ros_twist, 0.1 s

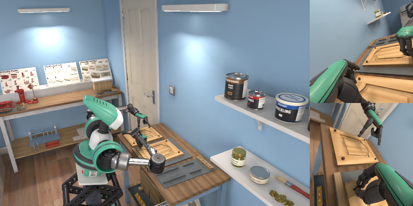R 385 95 66, 5 7 -100, 63 78 8, 6, tips 15 36 124, 23 57 125, 6 57 126, -10 43 56, -22 42 51. L 495 305 108, 6 -41 -91, -68 65 -34, 72, tips 15 12 123, 15 -105 124, 6 -44 74, -10 -40 66, -21 -40 59. Base. Camera -81 -1460 1089, 33 86 -38, 93 -37 -2

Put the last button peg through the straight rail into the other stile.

right_twist: {linear: {x: 0.000, y: 0.000, z: 0.000}, angular: {x: 0.00, y: 0.00, z: 0.00}}
right_gripper: {position: 0.000}
right_thumb: {thumb_x: 0.000, thumb_y: 0.000, thumb_z: 0.000}
right_index: {index_x: 0.000, index_y: 0.000, index_z: 0.000}
right_middle: {middle_x: 0.000, middle_y: 0.000, middle_z: 0.000}
right_ring: {ring_x: 0.000, ring_y: 0.000, ring_z: 0.000}
right_little: {little_x: 0.000, little_y: 0.000, little_z: 0.000}
left_twist: {linear: {x: 0.000, y: 0.000, z: 0.000}, angular: {x: 0.00, y: 0.00, z: 0.00}}
left_gripper: {position: 0.071}
left_thumb: {thumb_x: 0.000, thumb_y: 0.000, thumb_z: 0.000}
left_index: {index_x: 0.000, index_y: 0.000, index_z: 0.000}
left_middle: {middle_x: 0.000, middle_y: 0.000, middle_z: 0.000}
left_ring: {ring_x: 0.000, ring_y: 0.000, ring_z: 0.000}
left_little: {little_x: 0.000, little_y: 0.000, little_z: 0.000}
cmd_vel: {linear: {x: 0.000, y: 0.000}, angular: {z: 0.00}}
